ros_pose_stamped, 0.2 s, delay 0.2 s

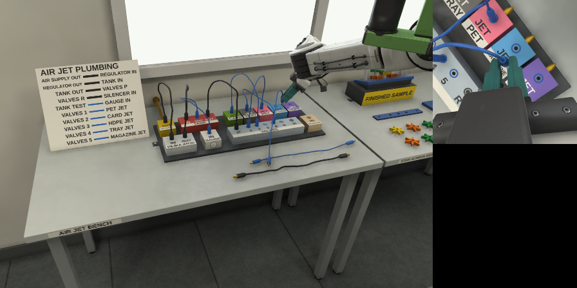R 751 -447 102, 51 17 -84, 31 -95 -1, 13. Base. Camera 419 825 755, 37 -73 -57, -88 -47 2
pose: {position: {x: 0.7515, y: -0.4468, z: 0.1019}, orientation: {x: -0.948, y: -0.150, z: -0.277, w: 0.046}}
gripper: {position: 0.0125}
base: {forward: 0.0000, left: 0.0000, turn_left: 0.000}

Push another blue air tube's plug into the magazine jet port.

pose: {position: {x: 0.7772, y: -0.4572, z: 0.0896}, orientation: {x: -0.937, y: -0.132, z: -0.321, w: 0.044}}
gripper: {position: 0.0000}
base: {forward: 0.0000, left: 0.0000, turn_left: 0.001}
